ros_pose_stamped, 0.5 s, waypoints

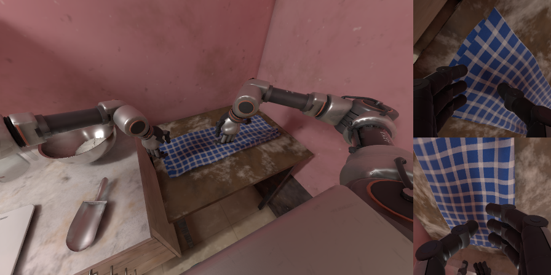R 522 -272 129, 32 22 -92, -95 6 -31, 10, tips 0 -14 144, 23 14 146, 0 14 146, -23 14 146. L 598 -37 94, 24 -31 -92, 58 -72 39, 40, tips 0 29 145, 23 -28 146, 0 -28 146, -23 -28 146. Base. Head -24 46. Camera 123 -33 602, 64 -28 -72, -41 -91 0
right_pose: {position: {x: 0.5221, y: -0.2721, z: 0.1294}, orientation: {x: -0.685, y: 0.702, z: -0.033, w: 0.194}}
right_gripper: {position: 0.0103}
right_thumb: {thumb_x: 0.0000, thumb_y: -0.0140, thumb_z: 0.1437}
right_index: {index_x: 0.0230, index_y: 0.0137, index_z: 0.1459}
right_middle: {middle_x: 0.0000, middle_y: 0.0140, middle_z: 0.1461}
right_ring: {ring_x: -0.0230, ring_y: 0.0144, ring_z: 0.1464}
left_pose: {position: {x: 0.5977, y: -0.0373, z: 0.0945}, orientation: {x: 0.925, y: 0.324, z: 0.063, w: 0.190}}
left_gripper: {position: 0.0396}
left_thumb: {thumb_x: 0.0000, thumb_y: 0.0294, thumb_z: 0.1451}
left_index: {index_x: 0.0230, index_y: -0.0276, index_z: 0.1464}
left_middle: {middle_x: 0.0000, middle_y: -0.0279, middle_z: 0.1465}
left_ring: {ring_x: -0.0230, ring_y: -0.0278, ring_z: 0.1465}
base: {forward: 0.0000, left: 0.0000, turn_left: 0.000}
head: {pan: -0.420, tilt: 0.800}

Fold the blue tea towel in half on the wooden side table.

right_pose: {position: {x: 0.5225, y: -0.1585, z: 0.1135}, orientation: {x: -0.677, y: 0.705, z: 0.001, w: 0.211}}
right_gripper: {position: 0.0135}
right_thumb: {thumb_x: 0.0000, thumb_y: -0.0164, thumb_z: 0.1447}
right_index: {index_x: 0.0230, index_y: 0.0151, index_z: 0.1463}
right_middle: {middle_x: 0.0000, middle_y: 0.0150, middle_z: 0.1465}
right_ring: {ring_x: -0.0230, ring_y: 0.0147, ring_z: 0.1468}
left_pose: {position: {x: 0.6193, y: -0.0349, z: 0.0747}, orientation: {x: 0.960, y: 0.193, z: 0.042, w: 0.200}}
left_gripper: {position: 0.0394}
left_thumb: {thumb_x: 0.0000, thumb_y: 0.0294, thumb_z: 0.1455}
left_index: {index_x: 0.0230, index_y: -0.0275, index_z: 0.1464}
left_middle: {middle_x: 0.0000, middle_y: -0.0278, middle_z: 0.1465}
left_ring: {ring_x: -0.0230, ring_y: -0.0282, ring_z: 0.1465}
base: {forward: 0.0000, left: 0.0002, turn_left: 0.000}
head: {pan: -0.417, tilt: 0.799}
